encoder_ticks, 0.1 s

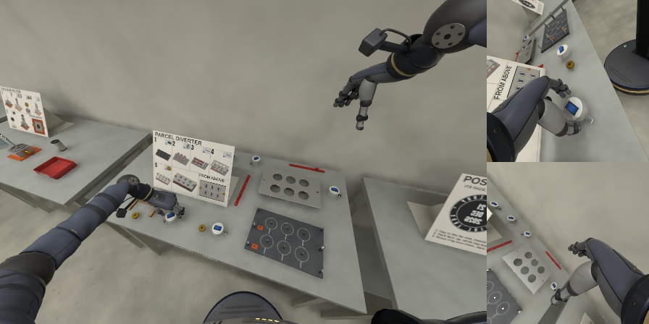R joints -15 130 28 110 105 -55 42, 518 -300 500, 0 0 -100, 100 0 0, 96, tips 15 -12 123, 21 106 124, 4 106 125, -13 107 122, -28 104 102. L joints 33 46 -43 70 94 -76 -93, 482 304 39, 0 0 -100, 10 99 0, 65, tips 15 -7 124, 24 -86 126, 6 -87 125, -10 -40 66, -21 -39 60. Torso joints 856. Base. Camera 131 -3 719, 70 -3 -71, -4 -100 0
1872,3527,2371,3295,3242,1427,2525,96,15,-12,123,21,106,124,4,106,125,-13,107,122,-28,104,102,2419,2573,1553,2848,3122,1183,994,65,15,-7,124,24,-86,126,6,-87,125,-10,-40,66,-21,-39,60,856,0,0,2048

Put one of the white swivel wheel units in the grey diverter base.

1873,3527,2370,3295,3242,1427,2524,96,15,-12,123,21,106,124,4,106,125,-13,107,122,-28,104,102,2418,2567,1552,2836,3120,1184,980,55,15,-13,124,24,-82,126,6,-82,125,-10,-40,66,-21,-39,60,856,0,0,2048
